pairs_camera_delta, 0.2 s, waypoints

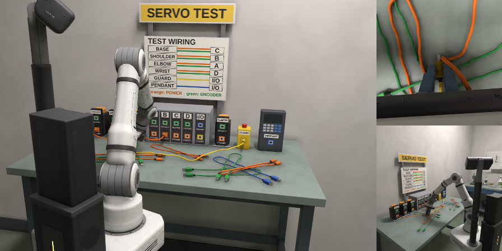R -287 118 1526, -45 84 30, 15 -26 95, 14. Base. Camera 557, 2 -96 -27

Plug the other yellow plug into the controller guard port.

position x=+0 y=-23 z=-6 grip=-14
